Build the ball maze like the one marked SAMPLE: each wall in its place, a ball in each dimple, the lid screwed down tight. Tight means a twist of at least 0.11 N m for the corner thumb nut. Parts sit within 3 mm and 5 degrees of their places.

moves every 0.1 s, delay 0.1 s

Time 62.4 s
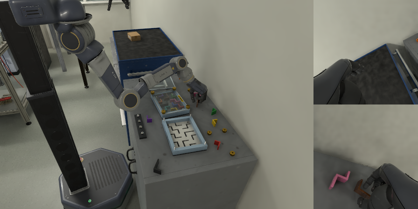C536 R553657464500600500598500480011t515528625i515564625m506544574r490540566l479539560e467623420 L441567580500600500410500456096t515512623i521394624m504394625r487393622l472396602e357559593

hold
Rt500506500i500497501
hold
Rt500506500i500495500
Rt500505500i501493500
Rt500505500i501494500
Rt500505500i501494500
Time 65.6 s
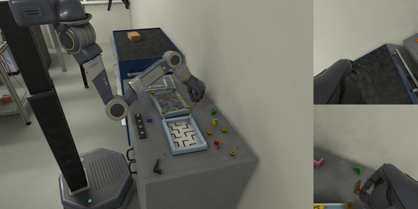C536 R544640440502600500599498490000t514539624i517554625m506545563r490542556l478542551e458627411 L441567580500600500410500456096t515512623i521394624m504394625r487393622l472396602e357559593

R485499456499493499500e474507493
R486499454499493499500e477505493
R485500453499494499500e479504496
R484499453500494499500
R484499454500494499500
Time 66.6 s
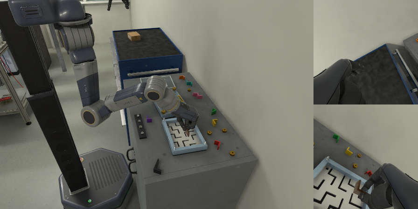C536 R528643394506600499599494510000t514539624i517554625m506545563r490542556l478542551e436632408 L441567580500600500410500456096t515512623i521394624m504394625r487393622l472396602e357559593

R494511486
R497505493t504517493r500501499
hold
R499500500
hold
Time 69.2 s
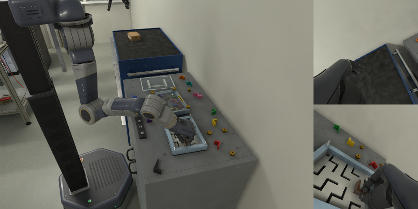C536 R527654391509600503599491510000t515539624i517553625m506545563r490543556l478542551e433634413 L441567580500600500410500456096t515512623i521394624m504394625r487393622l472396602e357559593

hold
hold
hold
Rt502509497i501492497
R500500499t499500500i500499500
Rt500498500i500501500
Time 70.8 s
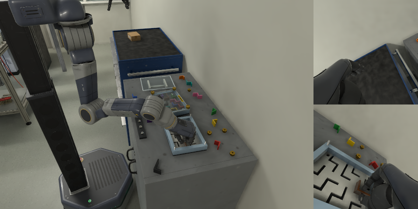C536 R528655391509600504599491510001t515535624i516559625m506543571r490540563l478539557e433634413 L441567580500600500410500456096t515512623i521394624m504394625r487393622l472396602e357559593

R499498500m500500502
R499494500r500500502l500500502
R499488499m500500502r500500501
R498484499m500500502
R500481499
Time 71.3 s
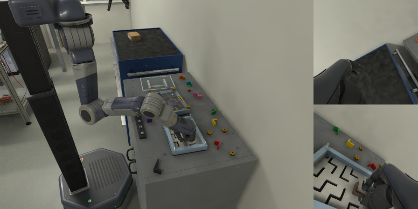C536 R527651391509600504599491510001t515535624i516559625m507543573r490540566l479539559e433633412 L441567580500600500410500456096t515512623i521394624m504394625r487393622l472396602e357559593

R504476500500502500500
R511477499500506500500t500493500i499506500e512494482
R521483497500512500500
R528490496500516501500t500495500
R530496498499516500500
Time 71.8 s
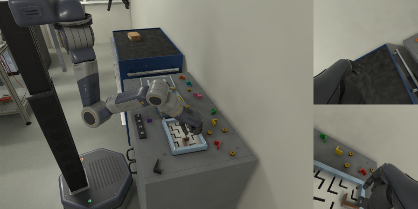C536 R536640390508600502599492494010t515529624i515564625m507543574r490540566l479539559e441630404 L441567580500600500410500456096t515512623i521394624m504394625r487393622l472396602e357559593

R530499498499516500500i500501500
R529500499499516500500
R529500499499516499500
R529499498499517499500
R528503497500516500500
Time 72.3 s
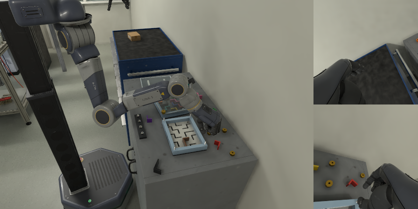C536 R553640389508600498593492464011t515528624i515565625m507543574r490540566l479539559e454625401 L441567580500600500410500456096t515512623i521394624m504394625r487393622l472396602e357559593

R527510497500515500500
R522517497499512500500
R512523499499507500500
R503523500500503499500e498502502
R499517500500501499500
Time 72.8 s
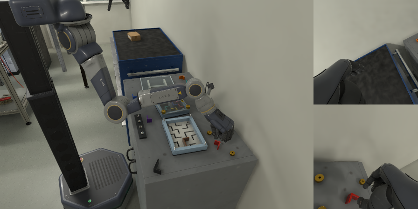C536 R563649388507600496585492448011t515528624i515565625m507543574r490540566l479539559e461622402 L442567580500600500410500456096t515512623i521394624m504394625r487393622l472396602e357559593

R498509499
hold
hold
hold
R499503500
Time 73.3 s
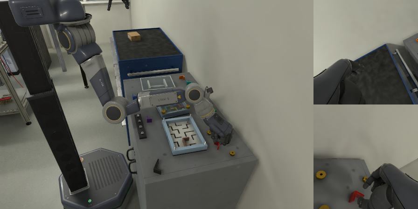C536 R563653388507600496585492448011t515528624i515565625m507543574r490540566l479539559e460623402 L442567580500600500410500456096t515512623i521394624m504394625r487393622l472396602e357559593

R499507500500501500500
R499508501
R499507501500501499500
R499505500
R499501499500501500500
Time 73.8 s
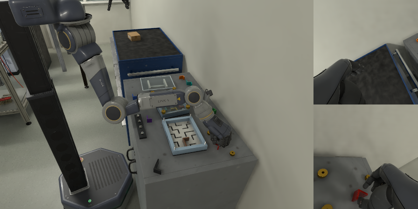C536 R563656389508600496584491446011t515528624i515565625m507543574r490540566l479539559e459624403 L442567580500600500410500456096t515512623i521394624m504394625r487393622l472396602e357559593

hold
hold
Rt500504500i500496500
Rt500505500i500495500
Rt500505500i501495500
Rt500504500i501494500
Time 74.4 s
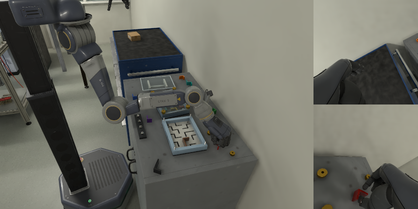C536 R563656388508600496584491446004t515533624i516560626m507543574r490540566l479539559e459624403 L441567580500600500410500456096t515512623i521394624m504394625r487393622l472396602e357559593

Rt500504500i501495500
Rt500504500i500495500
Rt500504500i501494500
Rt500504500
Rt500502499i501496498
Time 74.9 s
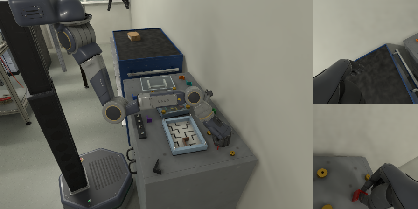C536 R563656388508600496584491446000t515537625i516555626m507543574r490540566l479539559e459624403 L441567580500600500410500456096t515512623i521394624m504394625r487393622l472396602e357559593

Rt501509497i501490496m500500498r500500498l500500499
Rt501515494i502485493m500500497r500500497l501500497
Rt502518493i503484493m500500497r500500497
Ri503484493m500500497r500500497l501501497
R499499500m500500497r500500497
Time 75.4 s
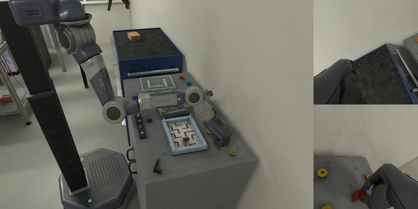C536 R563656388508600496584491446000t515539624i518553625m507543571r490540563l479539556e459624403 L442567580500600500410500456096t515512623i521394624m504394625r487393622l472396602e357559593

R499496500t502516494i501483493m500500497r500500497l500500498
R499492500t503516494m500500497r500500497l500500498
R499488500
R499485500m500500497r500501497l500501498
R497480501500499500500
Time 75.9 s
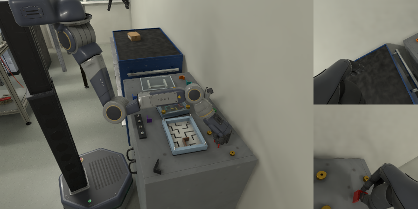C536 R563652389508600496584491446000t515539624i517553626m507544567r490540559l479540553e460623403 L441567580500600500410500456096t515512623i521394624m504394625r487393622l472396602e357559593

R493475502500498500500m500500497l500501498
R485473507500494500500
R477475513500490501500m500501498r500501499l500501499
R468484518500487501500e479510501
R462494520500485501500
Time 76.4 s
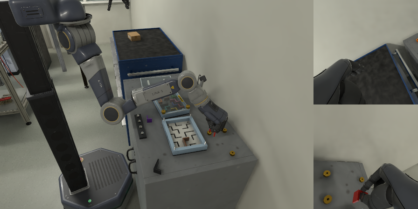C536 R555640393508600496589491456000t515539624i517553626m507544563r490541557l478541551e458624402 L442567580500600500410500456096t515512623i521394624m504394625r487393622l472396602e357559593

R460500521501484501500t504516494r499502499
R460501522501483501500
R460501522500483502500
R460501521500483502500
R460501520500483502500
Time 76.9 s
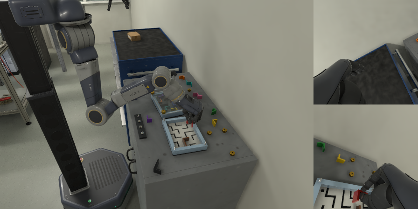C536 R534639405507600498599493485000t515539624i518553626m507545563r489543556l478542551e441632409 L441567580500600500410500456096t515512623i521394624m504394625r487393622l472396602e357559593

R461502520500484501500
R468508516501487501500
R477516512501490501500
R488517506
R497514501500498501500
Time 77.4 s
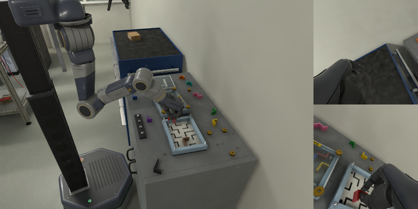C536 R517644414506600500599494509000t515539624i518553626m507545563r489543556l478542551e427635424 L441567580500600500410500456096t515512623i521394624m504394625r487393622l472396602e357559593

R500508499
hold
hold
hold
R499503499501506497500
R498506498501510494500
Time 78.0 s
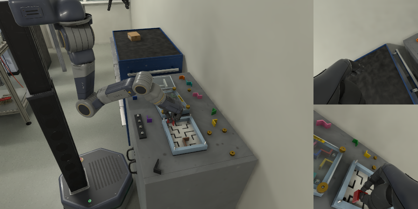C536 R517647414506600500599494510000t515539624i518553626m507545563r489543556l478542551e425635427 L441567580500600500410500456096t515512623i521394624m504394625r487393622l472396602e357559593

R497508499501508496500
R498509499t505516494i502484493
R499511499
R500510499
R500505499
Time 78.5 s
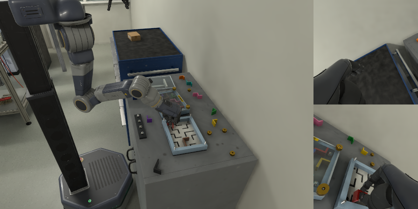C536 R517652414511599501599489499000t517538624i519553626m507545563r489543556l478542551e419635435 L441567580500600500410500456096t515512623i521394624m504394625r487393622l472396602e357559593

hold
hold
R499501499500499499500
R499502499499498499500
R498503499
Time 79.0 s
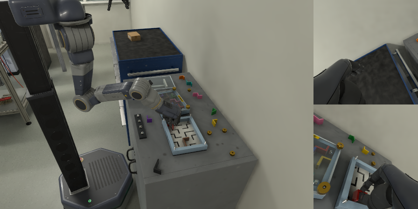C536 R517653414511599501599489500000t517538624i519553626m507545563r489543556l478542551e419634436 L441567580500600500410500456096t515512623i521394624m504394625r487393622l472396602e357559593

R499502498500499499500
R499501498
hold
hold
hold
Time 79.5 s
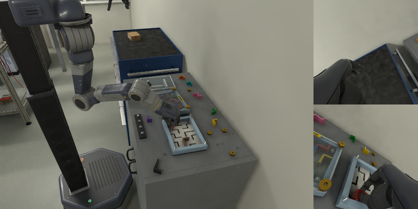C536 R517654414512599500599488502000t517539624i519553626m507545563r489543556l478542551e418634437 L441567580500600500410500456096t515512623i521394624m504394625r487393622l472396602e357559593

hold
R499501499
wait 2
R499500500497499499500
R499500500495498499500
Rt505516494i501483493
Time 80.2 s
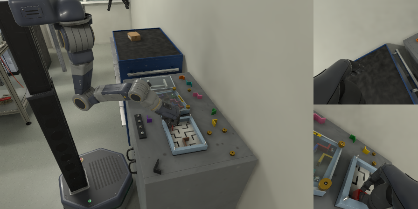C536 R516654414513599499599487502000t517539624i519553626m507545563r489543556l478542551e418634438 L441567580500600500410500456096t515512623i521394624m504394625r487393622l472396602e357559593

R499501499
R499502499
hold
hold
R499500499
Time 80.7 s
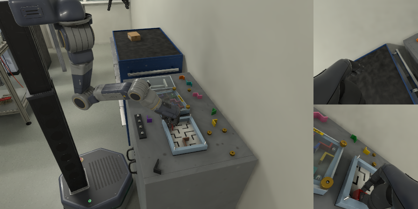C536 R516654414513599496599487504000t516539624i517553626m507545563r489543556l478542551e417634438 L441567580500600500410500456096t515512623i521394624m504394625r487393622l472396602e357559593

R499499499499500500500
R499499500495499498500
R498498500492497496500e493497513
R498499500e495497511
hold
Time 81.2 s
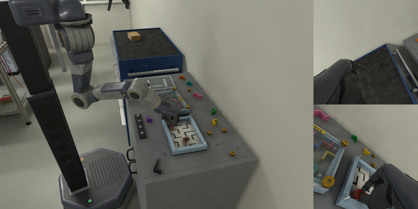C536 R516653414516598490599485507000t517539624i517553626m507545563r489543556l478542551e415633441 L441567580500600500410500456096t515512623i521394624m504394625r487393622l472396602e357559593

hold
R500500499500500500500
hold
hold
Rt503516494i503484493
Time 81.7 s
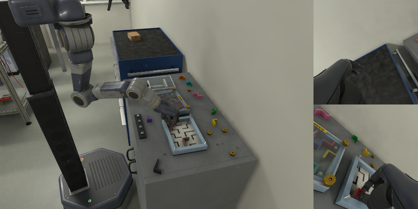C536 R516653414517598489598484508000t518538624i517553626m507545563r489543556l478542551e415633442 L441567580500600500410500456096t515512623i521394624m504394625r487393622l472396602e357559593

hold
hold
Rt501516494i499482492
Rt501514495i498483493
R499499499t501512496i498486494
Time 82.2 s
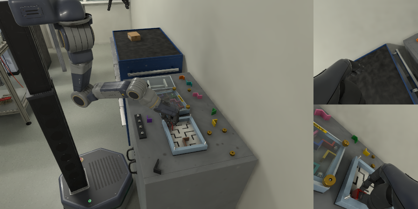C536 R516653414517598489598484508000t518538624i521553626m507545563r489543556l478542551e415633442 L441567580500600500410500456096t515512623i521394624m504394625r487393622l472396602e357559593

Rt501510497i497488495
R499499499t501509497
Rt502509497i500491496
Rt502509497i501493497
Rt502508497
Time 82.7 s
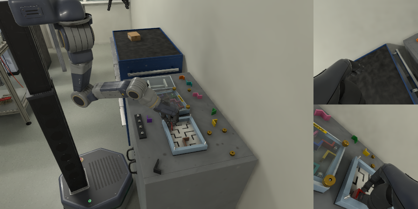C536 R516653414517598489598484508000t517538624i516553625m507545563r489543556l478542551e415633442 L441567580500600500410500456096t515512623i521394624m504394625r487393622l472396602e357559593

hold
Rt501507498
Rr500500501
Rt501507498m500500501l500500501
Ri501493498
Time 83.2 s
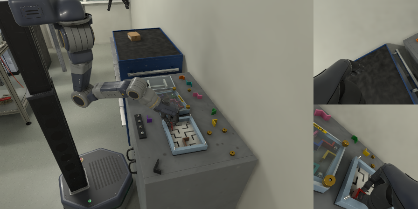C536 R516653414517598489598484508000t517538624i516553625m507545563r490543556l478542551e415633442 L441567580500600500410500456096t515512623i521394624m504394625r487393622l472396602e357559593

hold
hold
hold
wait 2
Rt500507498l501500500
hold
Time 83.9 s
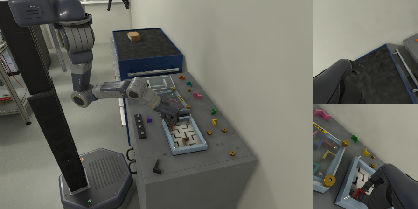C536 R516653414517598489598484508000t517538624i516554626m507545564r490543557l478542552e415633442 L441567580500600500410500456096t515512623i521394624m504394625r487393622l472396602e357559593

R500500499500499500500
R501499498501495501500
R501499498502491502500
R501499497503489502500
R500500498503489502500
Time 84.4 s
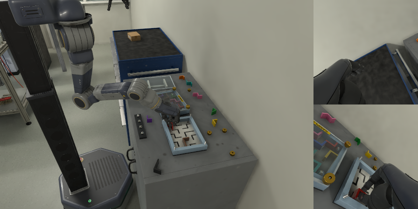C536 R517653414516598492598486517000t517538624i516554626m507545564r490543557l478542552e417634439 L441567580500600500410500456096t515512623i521394624m504394625r487393622l472396602e357559593

R500500498503489502500
R500499499503489502500
R500500499502493501500
R499501499
hold
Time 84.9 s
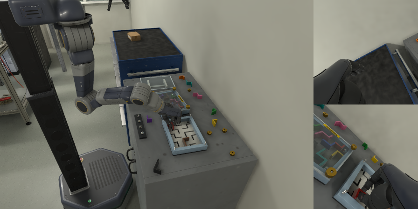C536 R517653414514599499594487532000t517538624i516554626m507545564r490543557l478542552e422635432 L441567580500600500410500456096t515512623i521394624m504394625r487393622l472396602e357559593

Rt499506498i501492497
hold
hold
R499500498501502500500
R498500498502503500500
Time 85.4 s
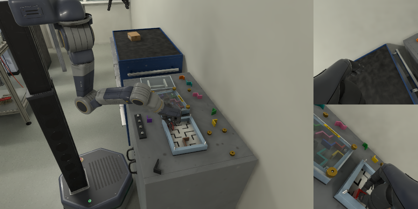C536 R517653414514599499594487531000t516538624i516553626m507545564r490543557l478542552e422635432 L441567580500600500410500456096t515512623i521394624m504394625r487393622l472396602e357559593

hold
hold
R499500499
R499501499
R499502499
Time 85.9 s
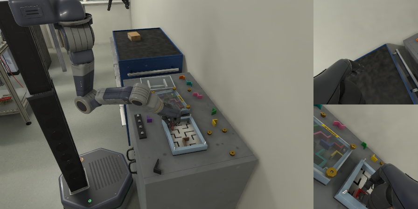C536 R516653414514599500595487529000t516538624i516553626m507545564r490543557l478542552e422635433 L441567580500600500410500456096t515512623i521394624m504394625r487393622l472396602e357559593

R499502499
hold
hold
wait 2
R499501499500500499500
R499501500499500498500
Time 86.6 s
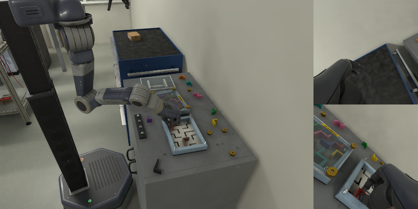C536 R516654414514599500595486529000t516538624i516554626m507545564r490543557l478542552e421635434 L441567580500600500410500456096t515512623i521394624m504394625r487393622l472396602e357559593

R499501500
R499501500500499499500
hold
hold
hold
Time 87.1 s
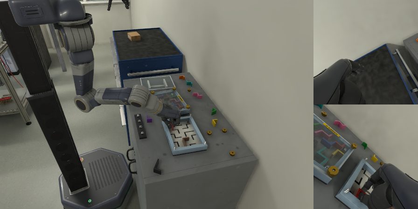C536 R516654414516599500594485530000t516538624i516554626m507545564r490543557l478542552e421635435 L441567580500600500410500456096t515512623i521394624m504394625r487393622l472396602e357559593

Rt500503499i501496499
Rt500501500i500499500
Rt500498500i500501500
Rt500497500i500502500
hold
hold
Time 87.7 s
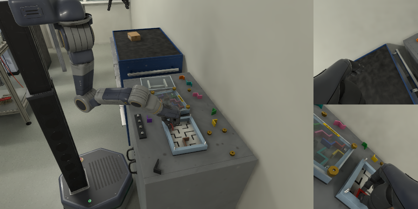C536 R516654414516599500594485530000t516537624i516556626m507545564r490543557l478542552e421635435 L441567580500600500410500456096t515512623i521394624m504394625r487393622l472396602e357559593

hold
Rt500497500
hold
hold
Rt500496501
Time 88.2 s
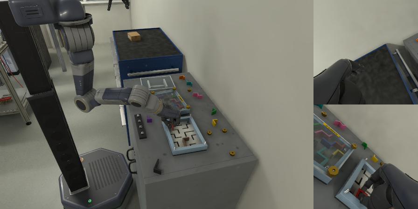C536 R517654414516599500594485530000t516536623i516556626m507545564r490543557l478542552e421635435 L441567580500600500410500456096t515512623i521394624m504394625r487393622l472396602e357559593

hold
hold
R499495499t500496502
R498491499t500495502
R498487499t500497501
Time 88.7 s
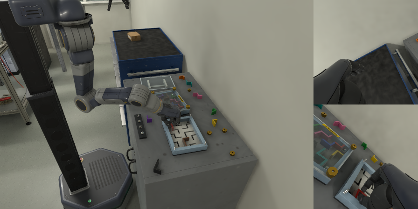C536 R516652414516599500594485530002t516533625i516556626m507545564r490543557l478542552e421635434 L441567580500600500410500456096t515512623i521394624m504394625r487393622l472396602e357559593

R500483499t500499500
R504479500t500503499i500502499m500500502r500500502l500499501
R510476501500501500500t500501499i499505499m500501504r500498506l501498505
R522480503500501501500t500496500i499509500m500500505l500499504
R534487505501502502500t499495500m500499507r500499502l500499502
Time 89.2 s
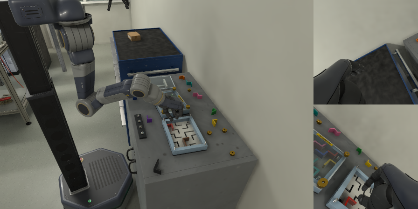C536 R521642415515599499595486529005t516532624i516561625m507545568r490541562l479540555e428635423 L441567580500600500410500456096t515512623i521394624m504394625r487393622l472396602e357559593

R542494507502503501500t499496500r500500502l500500502
R544498507501503501500m500499504r500500502e534490466
R544499507501502501500
R544498506501502501500r500500502l500500502
R544498506502503500500
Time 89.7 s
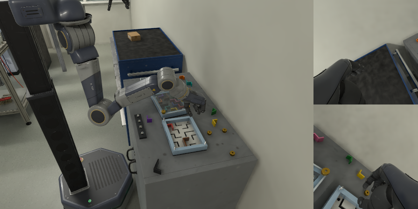C536 R545640419511599501596489525010t515529624i515565626m507543574r490541564l478540558e448629406 L442567580500600500410500456096t515512623i521394624m504394625r487393622l472396602e357559593

R544500506502503500500
R539507506501502500500r500499501
R532515505501502500500l501499501
R520521503
R509523501
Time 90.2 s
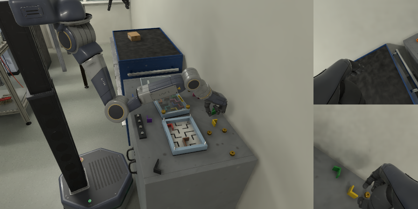C536 R565645422510600502597490521011t515529624i515565626m507543574r490540566l479539560e462622403 L442567580500600500410500456096t515512623i521394624m504394625r487393622l472396602e357559593

R502520499
R499513499
R498506500
R499502500
hold
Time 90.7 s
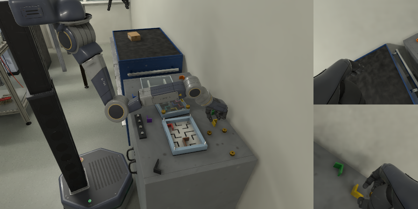C536 R566652422510599502597489521011t515529624i515565626m507543574r490540566l479539560e461623405 L441567580500600500410500456096t515512623i521394624m504394625r487393622l472396602e357559593

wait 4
R498499499
hold
hold
R500499500
hold
